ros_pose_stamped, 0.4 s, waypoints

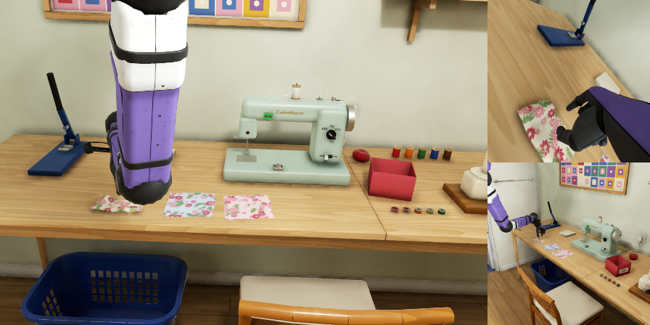R 495 230 808, -15 -5 -99, 93 34 -15, 9, tips 20 34 122, 21 87 123, 5 29 74, -8 26 68, -18 29 65. Base. Camera -539 -127 1366, 91 0 -41, 2 -100 4
pose: {position: {x: 0.4953, y: 0.2301, z: 0.8080}, orientation: {x: -0.573, y: -0.816, z: 0.063, w: 0.045}}
gripper: {position: 0.0086}
thumb: {thumb_x: 0.0201, thumb_y: 0.0343, thumb_z: 0.1221}
index: {index_x: 0.0211, index_y: 0.0869, index_z: 0.1230}
middle: {middle_x: 0.0054, middle_y: 0.0291, middle_z: 0.0736}
ring: {ring_x: -0.0077, ring_y: 0.0258, ring_z: 0.0683}
little: {little_x: -0.0183, little_y: 0.0288, little_z: 0.0645}
base: {forward: 0.0000, left: 0.0000, turn_left: 0.000}

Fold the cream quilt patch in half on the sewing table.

pose: {position: {x: 0.4851, y: 0.2266, z: 0.8089}, orientation: {x: -0.402, y: -0.915, z: 0.039, w: 0.025}}
gripper: {position: 0.0087}
thumb: {thumb_x: 0.0198, thumb_y: 0.0347, thumb_z: 0.1221}
index: {index_x: 0.0210, index_y: 0.0869, index_z: 0.1230}
ring: {ring_x: -0.0088, ring_y: 0.0257, ring_z: 0.0682}
little: {little_x: -0.0163, little_y: 0.0291, little_z: 0.0647}
